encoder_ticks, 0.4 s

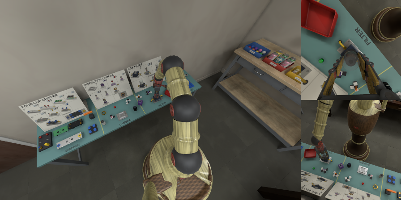R joints 13 45 30 72 2 32 -72, 672 -139 83, 1 1 -100, -85 53 0, 49. Torso joints 385. Camera 51 167 1062, 50 -19 -85, -35 -94 0
2194,2561,2390,2865,2066,2413,1225,49,385

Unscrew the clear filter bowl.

2191,2556,2394,2870,2044,2409,658,39,385
